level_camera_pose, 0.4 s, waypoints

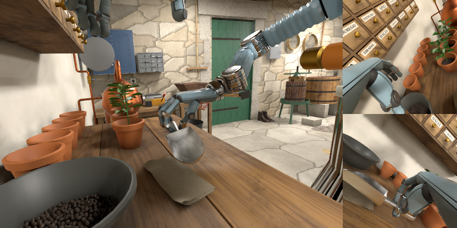R 5 155 502, -28 96 -7, -93 -29 -23, 12, tips 16 74 126, 26 101 128, 6 104 128, -11 105 122, -28 97 106. L -47 -79 263, 0 100 0, 91 0 -42, 108, tips 16 -23 126, 25 -155 127, 6 -155 127, -11 -156 122, -28 -156 103. Camera 228, -1 22 98, 100 5 0
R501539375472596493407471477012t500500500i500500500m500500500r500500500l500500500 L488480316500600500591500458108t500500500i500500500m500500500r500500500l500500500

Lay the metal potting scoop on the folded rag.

R491541361473595486416470456000t503524489i497483495m500488496r500497499
